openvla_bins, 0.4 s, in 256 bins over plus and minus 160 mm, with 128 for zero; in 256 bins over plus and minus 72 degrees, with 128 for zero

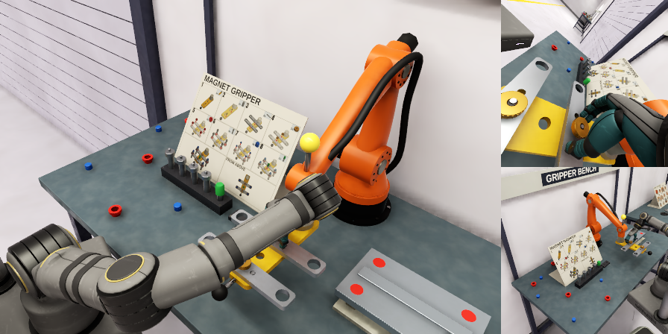R 55 142 841, -2 80 60, -38 -56 74, 44, tips 13 11 105, 18 67 105, 4 68 105. Base. Camera 782, 1 -80 -60

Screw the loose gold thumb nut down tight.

128 127 128 128 111 115 140 128 128 128 128 128 128 128 128 128 128 128 128
